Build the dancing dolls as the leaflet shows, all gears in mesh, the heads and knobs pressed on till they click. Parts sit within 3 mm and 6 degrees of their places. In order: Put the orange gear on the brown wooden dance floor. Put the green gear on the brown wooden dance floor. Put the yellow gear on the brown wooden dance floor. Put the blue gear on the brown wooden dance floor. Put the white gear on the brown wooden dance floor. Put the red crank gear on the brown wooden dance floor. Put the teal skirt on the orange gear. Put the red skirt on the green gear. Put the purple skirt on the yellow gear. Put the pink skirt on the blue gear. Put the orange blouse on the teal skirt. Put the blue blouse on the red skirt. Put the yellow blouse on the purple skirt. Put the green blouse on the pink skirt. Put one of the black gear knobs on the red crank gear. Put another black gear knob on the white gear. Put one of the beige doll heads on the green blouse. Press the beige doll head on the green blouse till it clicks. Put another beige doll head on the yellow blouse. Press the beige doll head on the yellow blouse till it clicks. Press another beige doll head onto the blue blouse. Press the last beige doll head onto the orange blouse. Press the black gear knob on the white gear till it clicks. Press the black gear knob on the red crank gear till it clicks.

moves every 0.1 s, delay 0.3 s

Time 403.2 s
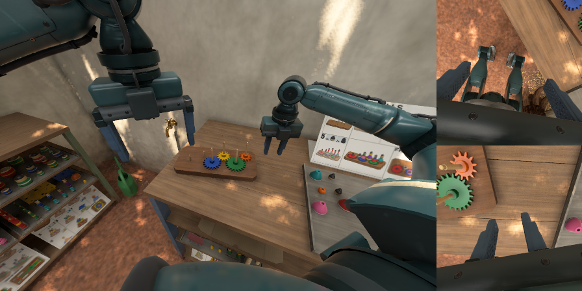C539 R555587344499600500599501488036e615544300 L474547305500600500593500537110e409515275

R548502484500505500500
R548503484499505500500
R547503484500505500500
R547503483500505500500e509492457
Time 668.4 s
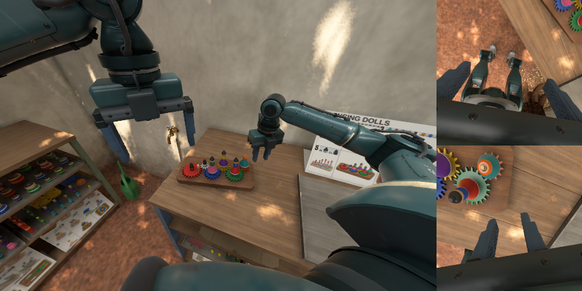C539 R546601351500600500598500518035e607557308 L474547305500600500593500537110e409515275

R549502484499516500500
R548501484499516500500
R548501484500517500500
R548502483500518500500e509471463
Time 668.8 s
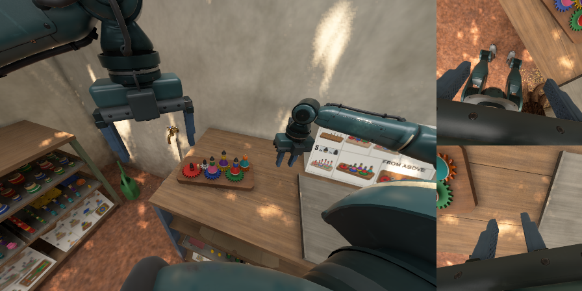C539 R567602344499600500600501497035e621545291 L474547305500600500593500537110e409515275

R546502482500518500500
R544502481500517499500
R543504479499517499500
R543505478499518500500
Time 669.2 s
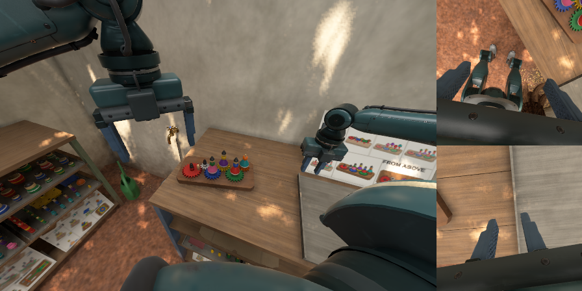C539 R590603336499600500595501468035e627529271 L474548305500600500593500537110e409515275

R544504477500518500500
R544504477500517500500
R544504475500517500500
R543505474500518500500
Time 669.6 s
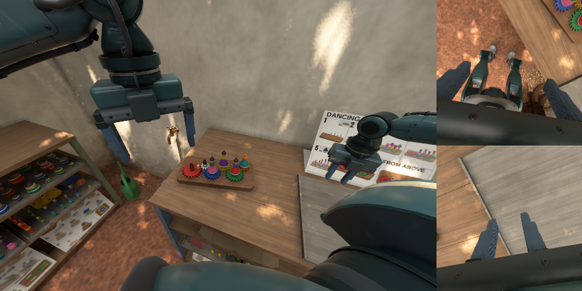C539 R609604327499600500583500445035e626520258 L474548305500600500593500537110e409515275

R541506472500517499500e497495477
R541507469500517499500
R541506469500516500500
R541505471500516500500
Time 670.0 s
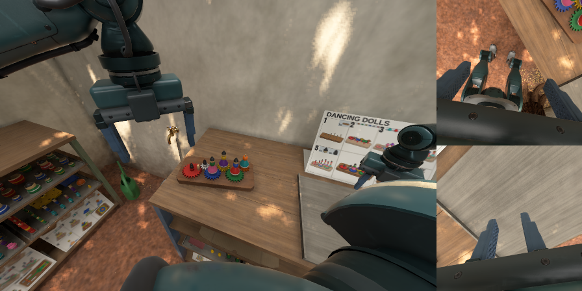C539 R627606315499600500566501425035e625516248 L474548305500600500593500537110e409515275

R541506473499515500500
R541506473499514500500
R541508471500512499500
R541509470500511499500
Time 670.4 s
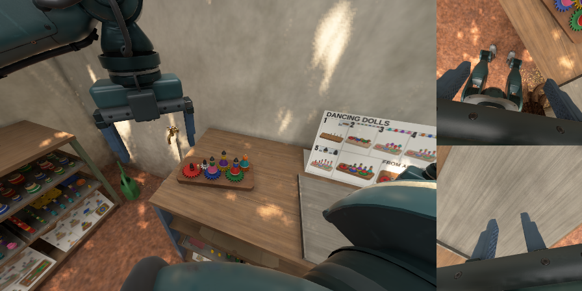C539 R644609302499600500546501411035e624516241 L474548305500600500593500537110e409515275

R540509471500511500500
R538509473500509500500
R532510477499506499500
R526512480499503499500
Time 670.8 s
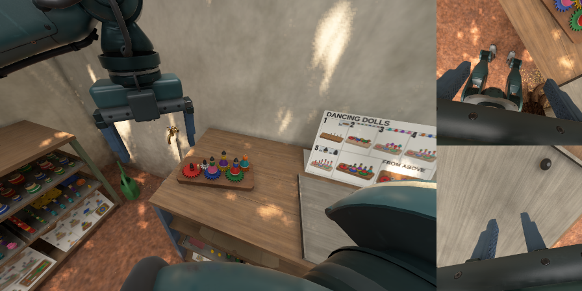C539 R662612290499600500529500404035e624520237 L474548305500600500593500537110e409515275

R519519486
R514525490
R507527495
R502526498
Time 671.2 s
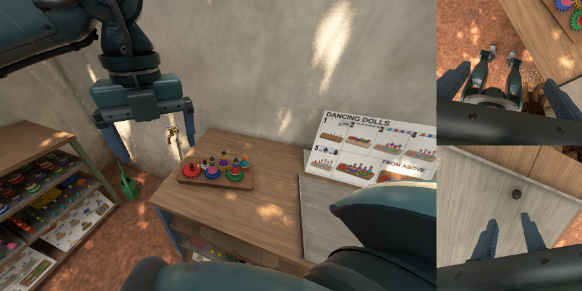C539 R674617281499600500522500402035e625524237 L474548305500600500593500537110e409515275

R499522500
R499518501
R500516500500501500500
R501513500
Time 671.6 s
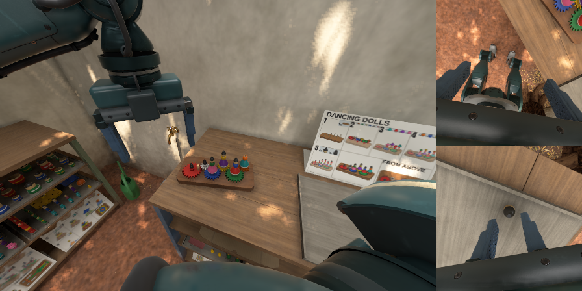C539 R677628278499600500522500402035e627532239 L474548305500600500593500537110e409515275

R500509500
R500506499
R500503499
R500501500
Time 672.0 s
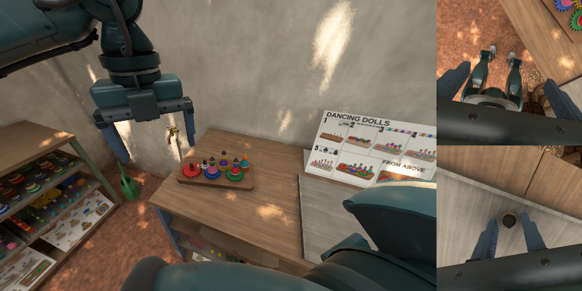C539 R677635278499600500521500402035e628536241 L474548305500600500593500537110e409515275

hold
R500500500500500500465
hold
hold
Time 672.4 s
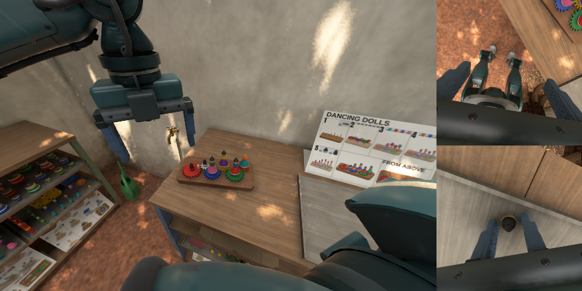C539 R677636278499600500521500402035e628537241 L474548305500600500593500537110e409515275

hold
hold
hold
hold
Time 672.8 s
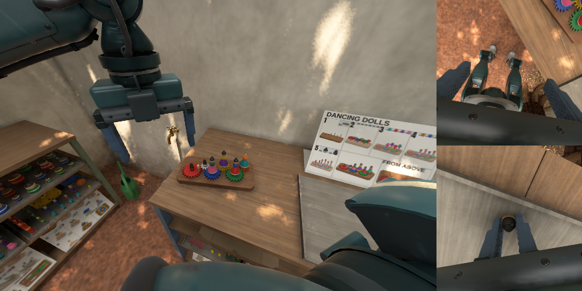C539 R677636278499600500521500402020e628537241 L474548305500600500593500537110e409515275

hold
R501497500500499500500
R501492500
R500485500500498500500
R499479501500498500500
R496472502500497500500
R493468505500495500500
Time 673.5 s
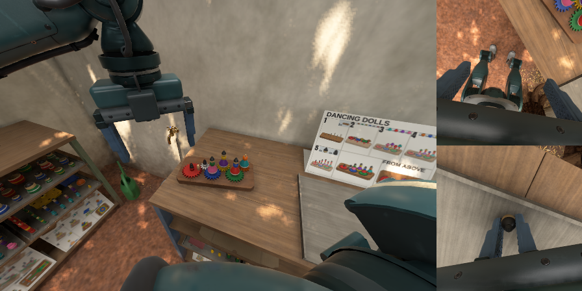C539 R677634278500600500522500402020e628535240 L474548305500600500593500537110e409515275

R488470510500494500500
R482476516500494501500
R473483522500493501500
R466489526500492500500
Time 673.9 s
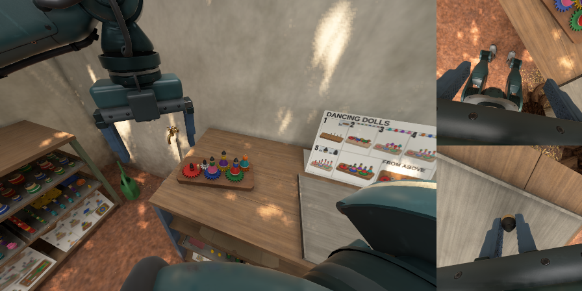C539 R676623279500600500527500404020e627529238 L474548305500600500593500537110e409515275

R462492528500491500500
R462492530500490500500
R462491531500489501500
R463491530500489501500
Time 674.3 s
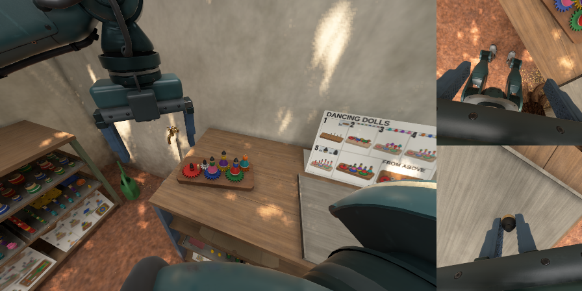C539 R665615288500600500537500407020e625522238 L474548305500600500593500537110e409515275

R464491531500489501500
R466490533500489500500
R464491533500488500500
R462492532500487500500
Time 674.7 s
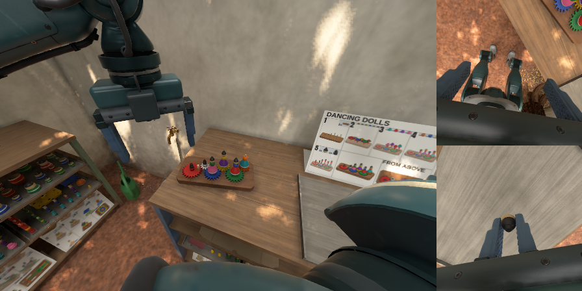C539 R647611302500600499553500415020e625517243 L474548305500600500593500537110e409515275

R459492531500487500500
R458491531501488501500
R458491531501488501500
R458490530500487500500e503515525
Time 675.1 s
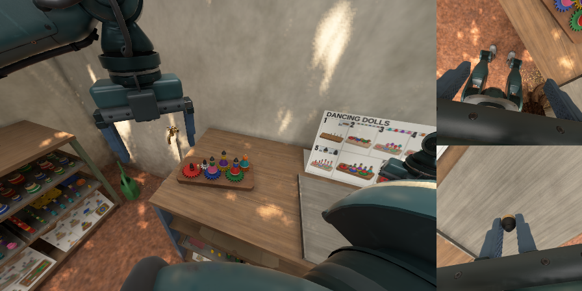C539 R634607315500600499566499425020e625517250 L474548305500600500593500537110e409515275

R458491528500487500500
R458493527500487500500
R456496526500487500500
R456499526500488500500
